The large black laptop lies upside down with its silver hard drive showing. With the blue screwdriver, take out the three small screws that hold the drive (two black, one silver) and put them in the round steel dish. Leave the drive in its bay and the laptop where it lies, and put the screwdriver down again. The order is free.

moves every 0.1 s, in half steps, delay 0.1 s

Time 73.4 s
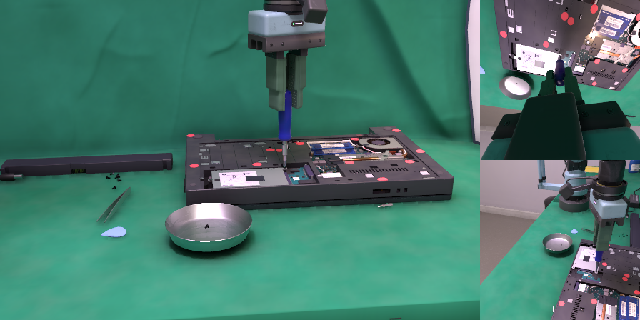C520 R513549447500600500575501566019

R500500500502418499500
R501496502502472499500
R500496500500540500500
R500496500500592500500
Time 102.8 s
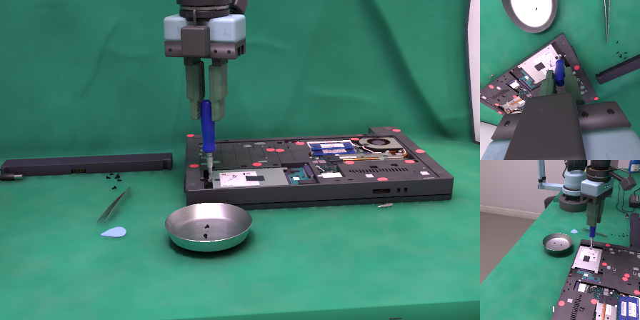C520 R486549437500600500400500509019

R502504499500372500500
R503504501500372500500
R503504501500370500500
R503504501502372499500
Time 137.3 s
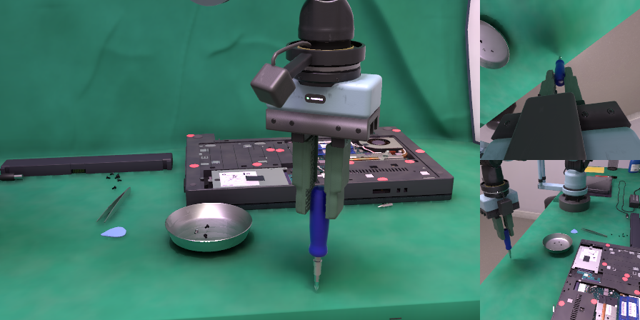C520 R516557377500600500590500457019

R508504520
R516506534
R519510542
R522518547500500500508
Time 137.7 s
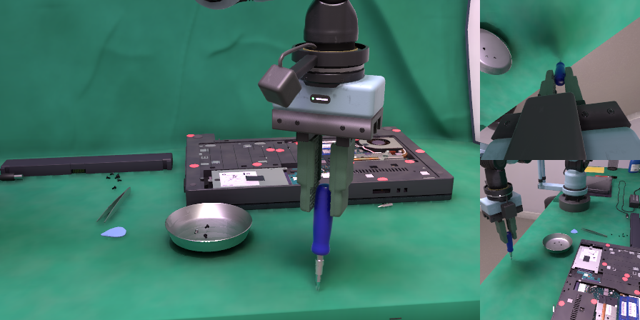C520 R519558383500600500590500457020

R522524547
R521530545
R519534542502500499500
R517538536
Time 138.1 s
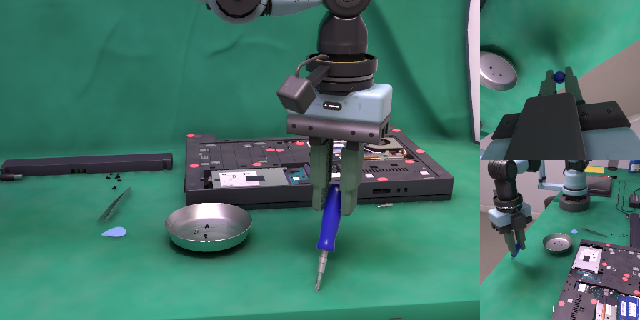C520 R523563392500600499590500457019

R516542533
R513544527
R512544523
R509540516
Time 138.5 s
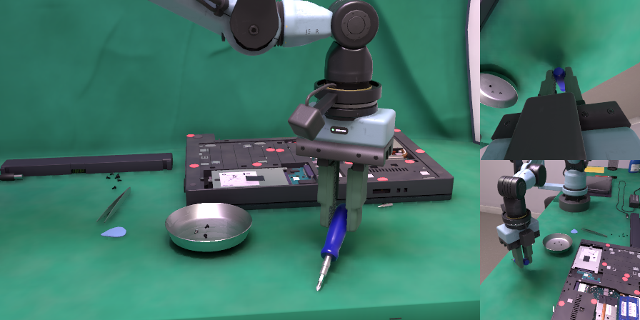C520 R526572398500600500590500457019

R505536511
R503530507
R502522506
hold
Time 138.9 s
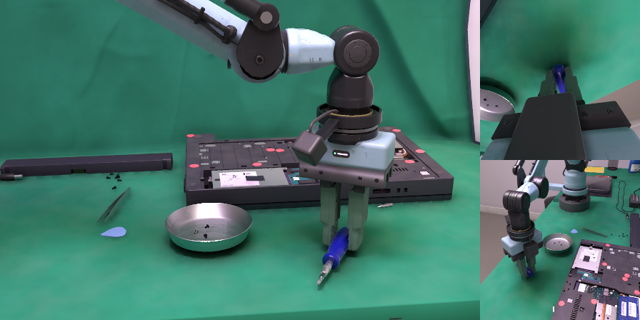C520 R527578399500600500590500457019

hold
R500504500
hold
hold
R500500500
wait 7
R500500500500500500520
hold
hold
hold
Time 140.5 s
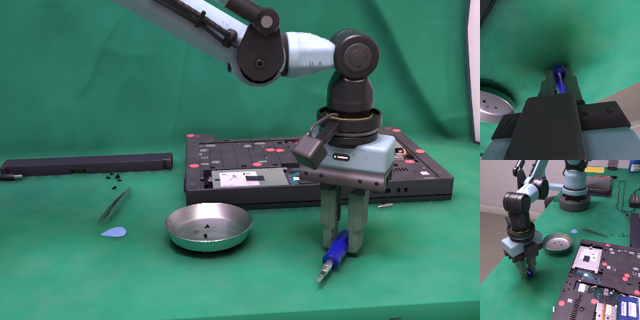C520 R527578399500600500590500457021

hold
hold
R500498500
R500494500
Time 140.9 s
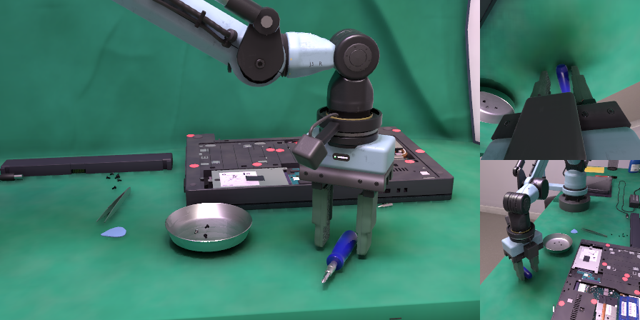C520 R527578399500600500590500457039

R500484500500500500503
R500464500
R500440500500500500513
R500418500
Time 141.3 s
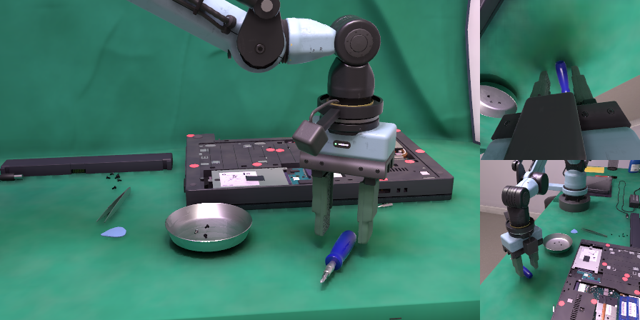C520 R527571399500600500590500457052

R500402500500500500510
R500400500
R500408500500500500504
R500432500
